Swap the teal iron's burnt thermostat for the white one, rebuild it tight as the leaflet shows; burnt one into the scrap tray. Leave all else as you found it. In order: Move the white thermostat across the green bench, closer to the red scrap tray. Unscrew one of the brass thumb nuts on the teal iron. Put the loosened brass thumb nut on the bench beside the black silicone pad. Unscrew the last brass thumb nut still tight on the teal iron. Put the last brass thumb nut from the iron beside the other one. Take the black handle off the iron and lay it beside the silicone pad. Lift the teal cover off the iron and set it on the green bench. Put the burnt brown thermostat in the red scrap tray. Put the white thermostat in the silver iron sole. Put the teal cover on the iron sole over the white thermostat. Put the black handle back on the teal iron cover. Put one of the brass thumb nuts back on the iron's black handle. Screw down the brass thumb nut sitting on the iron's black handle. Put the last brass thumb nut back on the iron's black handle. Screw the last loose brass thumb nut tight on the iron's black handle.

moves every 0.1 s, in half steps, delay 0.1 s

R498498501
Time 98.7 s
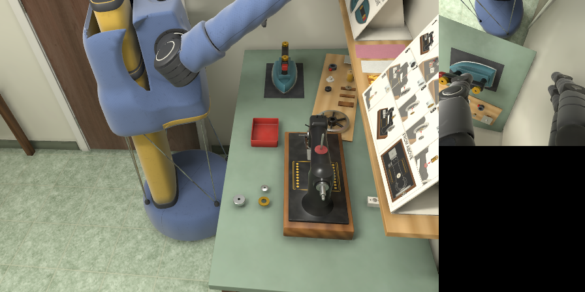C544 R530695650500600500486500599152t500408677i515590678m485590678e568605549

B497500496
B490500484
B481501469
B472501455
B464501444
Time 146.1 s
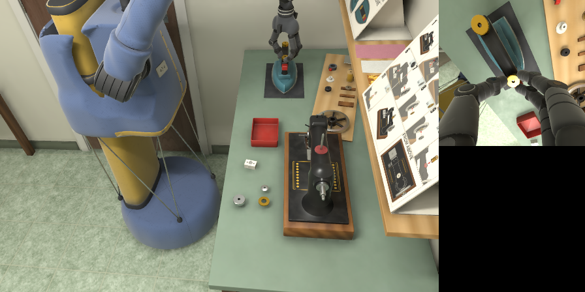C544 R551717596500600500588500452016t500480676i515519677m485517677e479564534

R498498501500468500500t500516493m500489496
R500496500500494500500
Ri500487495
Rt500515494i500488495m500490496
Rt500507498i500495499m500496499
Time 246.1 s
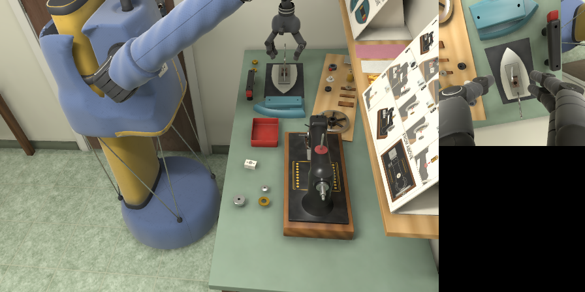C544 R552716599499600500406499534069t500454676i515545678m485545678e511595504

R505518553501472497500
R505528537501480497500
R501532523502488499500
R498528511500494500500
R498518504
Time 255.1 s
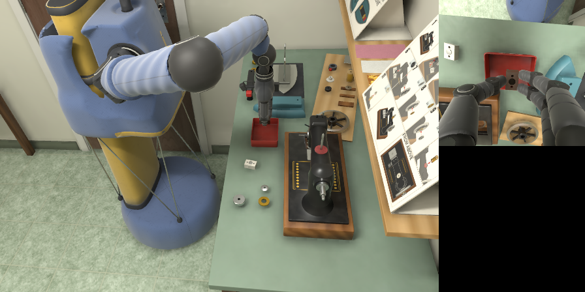C544 R525735519500600500513500599021t500478676i515522678m485522678e480613427

R499524498
R500524500
R498528501e510518496
R498534501e512520497
R499530503
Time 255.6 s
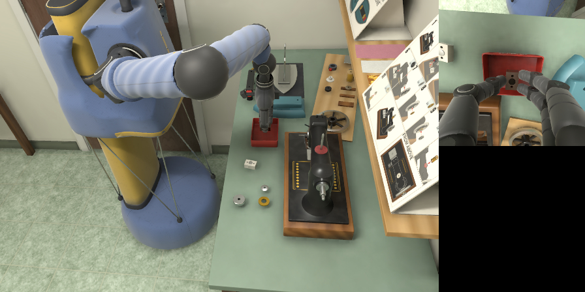C544 R525743518500600500514500599021t500478676i515522678m485522678e484618427

R498524501
R498516501
R498510501
R499504503
hold
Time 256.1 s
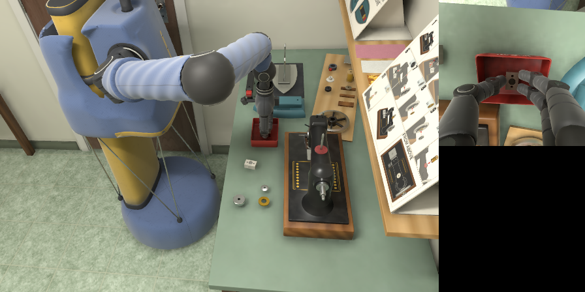C544 R525749518500600500514500599021t500478676i515522678m485522678e486621427

hold
hold
Rt500506498i500496499m500495499
Rt500499500i500499500m500499500
Rt500498500i500501500m500501500
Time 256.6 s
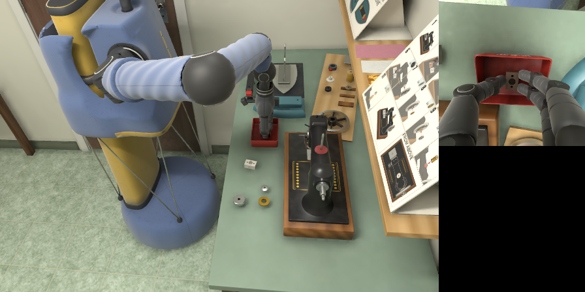C544 R525749518500600500514500599022t500477676i515522678m485522678e486621427

R498498504t500498500i500503500m500503500
Rt500497500i500504500m500504500
Rt500494500i500506500m500506500
hold
hold
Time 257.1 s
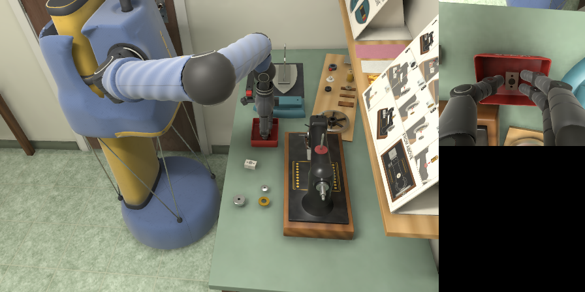C544 R525749519500600500514500599035t500471677i515528678m485528678e486621427

hold
Rm500501500
hold
R498496501
hold
R499496503
R499486503
R498470501
R497454495500488500500e470476490
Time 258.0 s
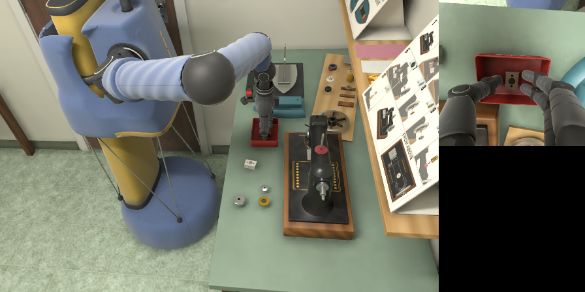C544 R525747519500600500514500599037t500470677i515529678m485529678e485619427

R491442486501470502500e458468486
R488440477500448500500
R484452467500428500500
R480470461498416501500e449492468
R480484458498412501500e452496469
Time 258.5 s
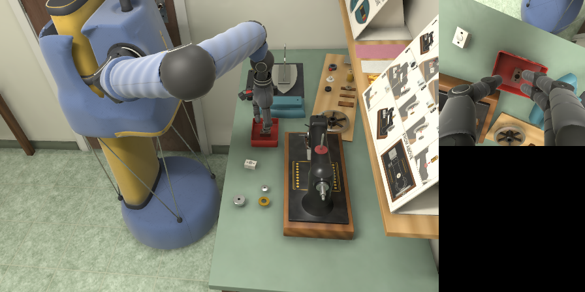C544 R522734512500600501470499595037t500470677i515529678m485529678e472613421

R479492459498412501500e455504467
R481494460500414500500e458512467
R481498460500414500500e457510470
R481498460497414499500
R480498461497414499500
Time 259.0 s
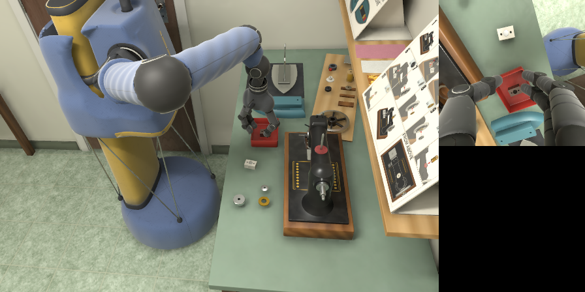C544 R517733500500600501410499543037t500470677i515529678m485529678e460614413

R478498462500416500500e456516468
R479498459500416500500e453514471
R480494461499416498500e454514472
R479496463497418499500e456514471
R480496465498422501500e461518475
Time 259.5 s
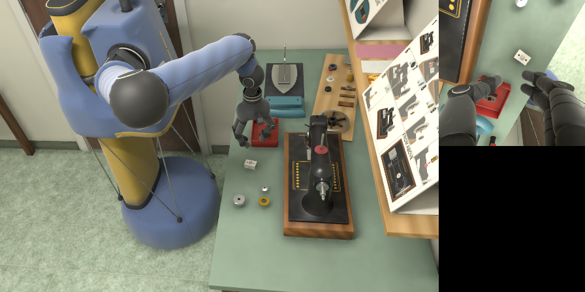C544 R512733489500600501406500466037t500470677i515529678m485529678e448617405

R482500469498424501500e463518476
R485506472500428500500e468518480
R489510479500432500500
R492512488497444499500
R495512496497460499500
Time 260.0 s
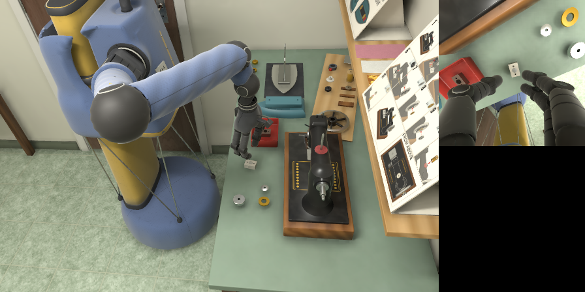C544 R508735481500600501447500415037t500470677i515529678m485529678e441621401

R498508501500474500500
R499504503500484500500
R498502501500490500500
R498500501500494500500
hold
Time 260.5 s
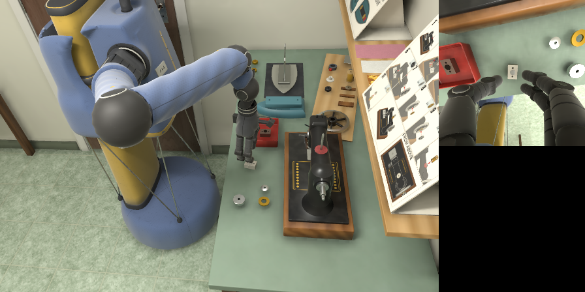C544 R508737480500600500465500406037t500470677i515529678m485529678e442622400

hold
R499516503t500495500i500504500m500504500e503508498
R498534501500498500500
R500542500
R503540501499498498500t500499500
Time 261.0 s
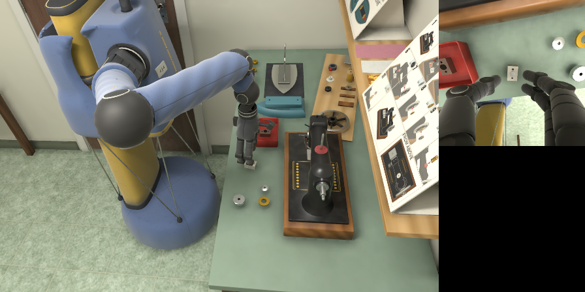C544 R508742480499600500466500406045t500465677i515532678m485533678e444625400

R501534502499498498500i500501500
R498524504
R497512502500498500500
R498506501
hold
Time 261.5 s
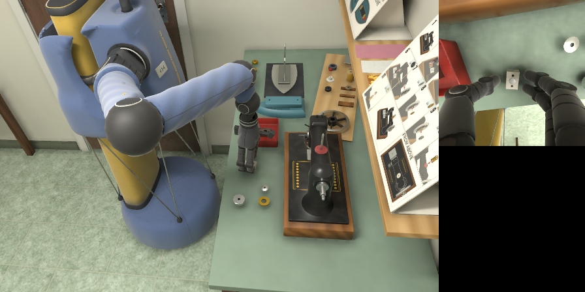C544 R509749480499600500468500405046t500465677i515533678m485533678e447628399

R498502501
hold
hold
hold
Rt500508500i500492500m500491500
Rt500512500i500488500m500487500
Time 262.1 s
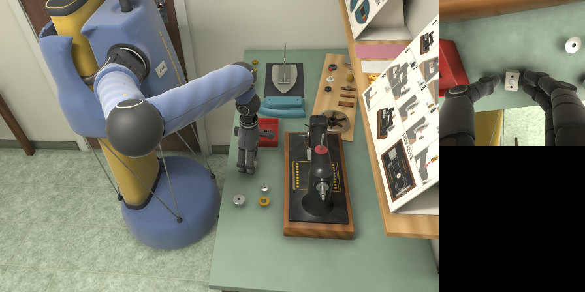C544 R509750480499600500468500405046t500465677i515533678m485533678e447629399

Rt500508500i500492500m500493500
R499498503t500510497i500492498m500492498
Rt500503500i500497500m500497500
Rt500509497i500493498m500492498
Rt500518493i500485495m500485495
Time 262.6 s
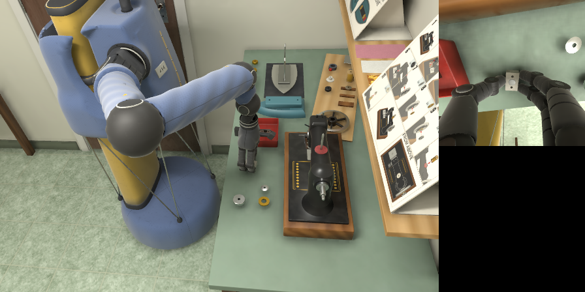C544 R509750480499600500468500405023t500477676i515523678m485522678e447629399

Rt500525488i500480492m500480491
Rt500521491i500483494m500482493
Rt500520492m500483494
R499490503e492496498
R499478503m500484494e487490499
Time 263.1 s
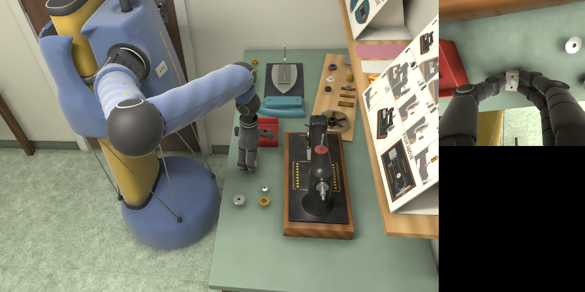C544 R509750480499600500468500405020t500478675i515521677m485521678e447628399

R499464503499500498500t500519493i500484495e482488497
R499452503e477484498
R499448503t500518493i500485495m500485495e478482500
R499452503t500517493i500486495m500486495e481484500
R499466503t500516494i500487495e487490499
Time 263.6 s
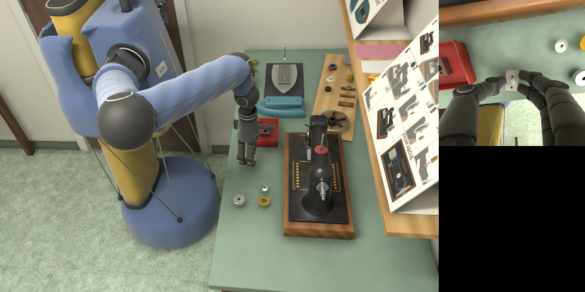C544 R509740480501600500468500405020t500478676i515521678m485521678e442623400

Rt500515495i500488496m500487496
Rm500488496
Rt500514495
Ri500489496m500489496
R499486503500502500500t500513495i500490496
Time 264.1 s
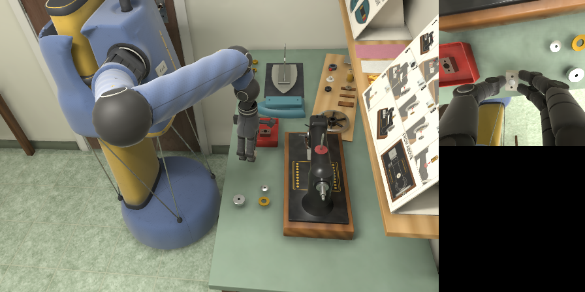C544 R509737480500600500468500405021t500478676i515521678m485521678e442622400

R499470503500506500500t500512496i500490497m500490497
R499450503500510500500
R499434503500512500500e475476506
R503418512500518500500e479462516
R507406529498524501500t500511496i500491497e492452524
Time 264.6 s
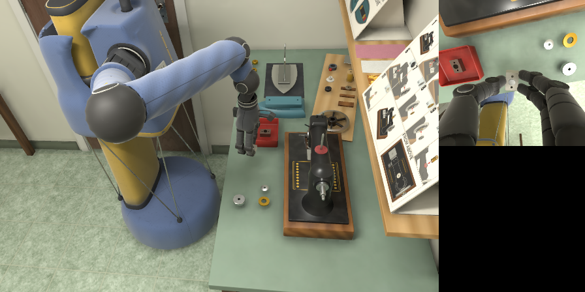C544 R509726480500600500460500408021t500478676i515521678m485521678e438615402

R516410551499528503500m500491497e516446537
R527426576501530502500e539438554
R533452593500528500500e547422570
R534474602500526500500e559432574
R533488605500524500500e570456569
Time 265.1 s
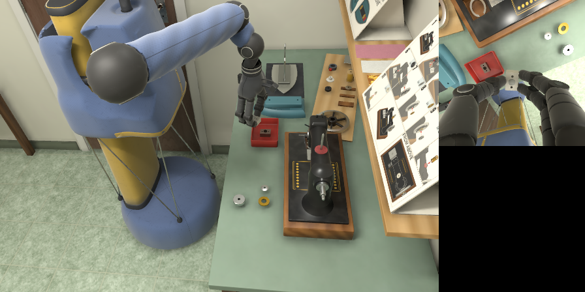C544 R515708498500600499438500422021t500478676i515521678m485521678e448596419

R533496605503524501500e576474563
R536498605503524501500e578482564
R537498607502522499500e581486567
R536498610502522499500e577490569
R534498609502522499500e574492572
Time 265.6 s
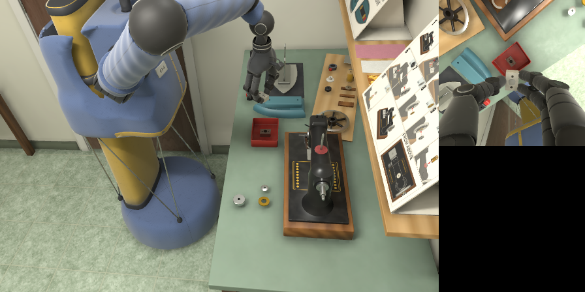C544 R525707526499600499422499437021t500478676i515521678m485521678e470589440

R535498608502522499500e570494574
R535496608502522499500e567498576
R535498608502524499500e565502577
R537500607502524499500e564504578
R539500606502522499500e560506580
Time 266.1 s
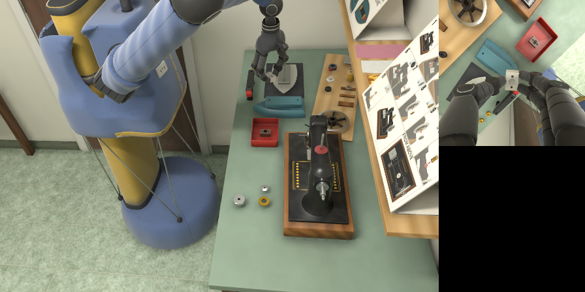C544 R535707554499600499411499455021t500478676i515521678m485521678e488587464

R536498605502522499500e557508582
R536498605501522497500e553510583
R536500605501522497500e549512585
R536502605502522499500e549516588
R535500603502522499500e543516586
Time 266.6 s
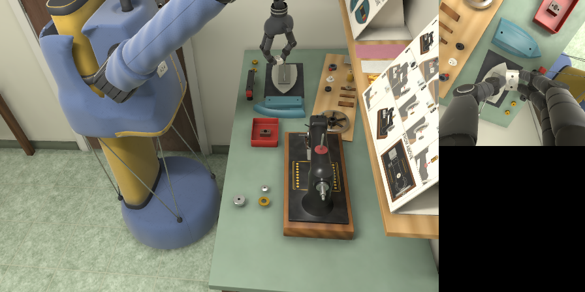C544 R545707582499600499403499475021t500478676i515521678m485521678e502589489

R533504600501522497500e539520584
R530512592501522497500e537526581
R525530577502522499500e538534568
R519552559502524499500
R511570536501522497500
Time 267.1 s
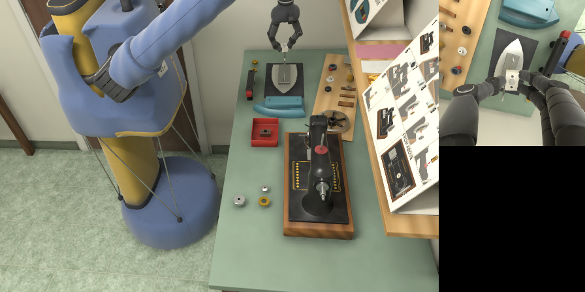C544 R553712606499600500400499496021t500478676i515521678m485521678e512596510

R502578515501520497500
R495572503502516499500
R496558500502512499500
R496540500501508497500
R497526502499506498500
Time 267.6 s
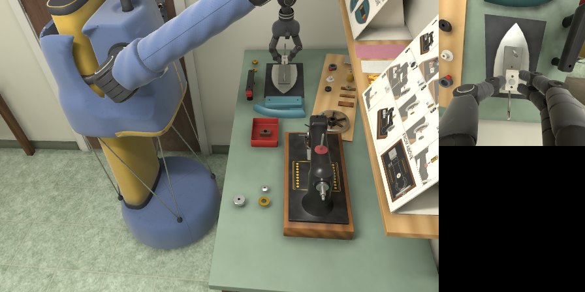C544 R554730609500600500401500511021t500478676i515521678m485521678e520607511

R498516501e507510503
R500510500500502500500e504506500
hold
R498502501
hold
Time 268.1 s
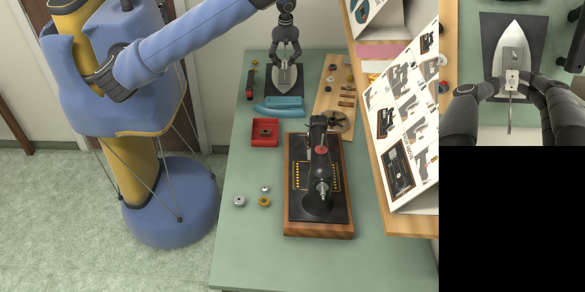C544 R554734609500600500401500514021t500478676i515521678m485521678e521609511

hold
hold
hold
R498508501
R498520501
R499522503
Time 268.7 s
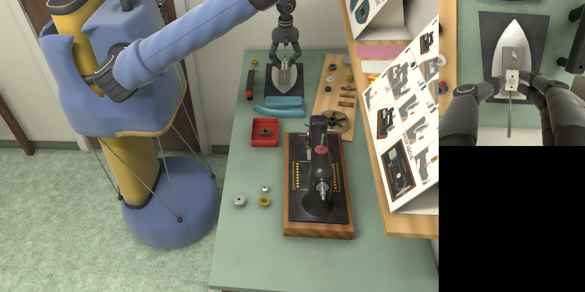C544 R553737609500600500401500514021t500478676i515521678m485521678e522610512

R499520503
R498516501
R498512501
R498510501
R498510501
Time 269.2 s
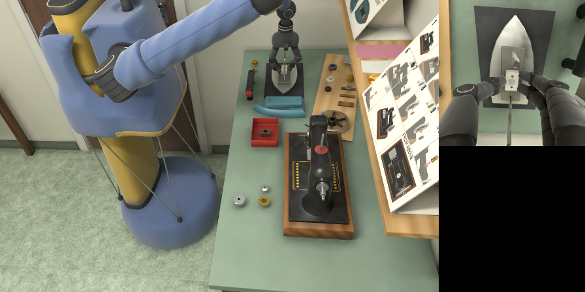C544 R554741609500600500401500514021t500478676i515521678m485521678e524613512

hold
hold
hold
R498502501
R498506501
R499506503
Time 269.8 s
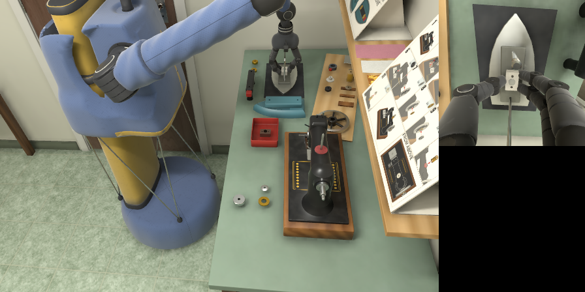C544 R554743609500600500401500514021t500478676i515521678m485521678e524614512

R499506503
hold
R498502501500498500500
hold
hold
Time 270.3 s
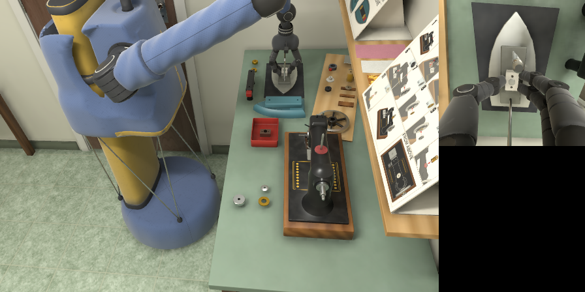C544 R554744609500600500401500513021t500478676i515521678m485521678e525615512

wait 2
Rt500506498i500495499m500495499
R499500503t500501500i500499500m500499500
Rt500499500i500502500m500502500
Rt500497500i500503500m500503500
Rt500496500i500504500m500504500
Rt500492500i500507500m500508500
Rt500484500i500518500m500518500
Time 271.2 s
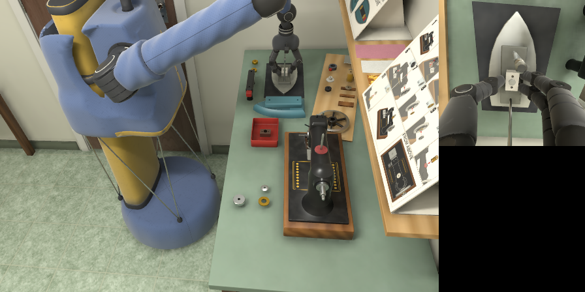C544 R554744609500600500401500513031t500472676i515526678m485526678e525615512

Rt500481500i500524499m500526499
Ri500518499m500519499
Ri500507500m500507500
Ri500500501m500499500
hold
Rm500498500
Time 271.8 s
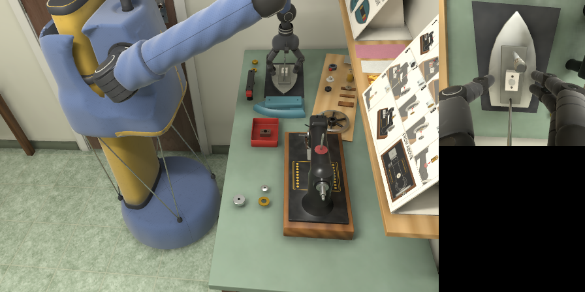C544 R554744609500600500401500513070t500454676i515546678m485546678e525615512

Ri500499500
R498496501
hold
R498488501
R498472501
R498454501500502500500e483472496
R498440497
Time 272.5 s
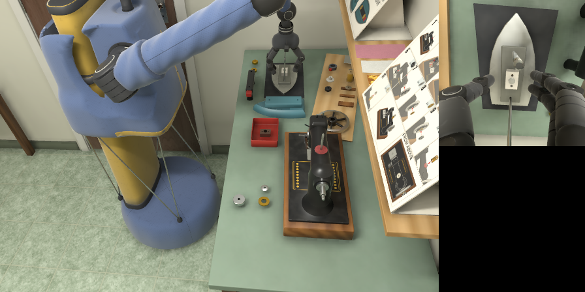C544 R554740609500600500401500513070t500454676i515546678m485546678e523611512

R496426486500508500500
R492416469500520500500
R489420450500534500500
R487436428498548501500e472476426
R485458410499558503500e476490413
